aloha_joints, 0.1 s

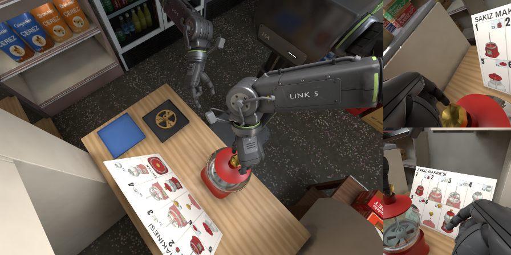R joints 73 53 -77 132 53 -52 92, 443 -24 1162, -9 63 -77, 99 14 0, 37, tips 12 5 104, 12 74 106, 6 36 62, -9 34 55, -18 32 50. L joints 133 21 -140 108 95 -78 135, 511 189 1166, 0 0 -100, -43 -90 0, 29, tips 12 -11 104, 13 -68 106, 5 -37 62, -8 -34 55, -18 -33 50. Torso joints 854. Base. Camera 682 199 1667, -25 -31 -92, -77 64 -1
[2.319, 0.365, -2.436, 1.881, 1.650, -1.368, 2.352, 0.36, 0.012, -0.011, 0.104, 0.013, -0.068, 0.106, 0.005, -0.037, 0.062, -0.008, -0.034, 0.055, -0.018, -0.033, 0.050, 1.280, 0.918, -1.338, 2.307, 0.923, -0.910, 1.609, 0.47, 0.012, 0.005, 0.104, 0.012, 0.074, 0.106, 0.006, 0.036, 0.062, -0.009, 0.034, 0.055, -0.018, 0.032, 0.050, 0.854, 0.000, 0.000, 0.000]

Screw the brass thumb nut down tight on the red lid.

[2.319, 0.365, -2.436, 1.881, 1.649, -1.368, 2.352, 0.32, 0.013, -0.014, 0.104, 0.013, -0.064, 0.106, 0.005, -0.037, 0.062, -0.008, -0.034, 0.056, -0.018, -0.033, 0.049, 1.280, 0.917, -1.338, 2.307, 0.923, -0.910, 1.609, 0.46, 0.012, 0.005, 0.104, 0.012, 0.074, 0.106, 0.006, 0.036, 0.062, -0.009, 0.034, 0.055, -0.018, 0.033, 0.049, 0.854, 0.000, 0.000, 0.000]
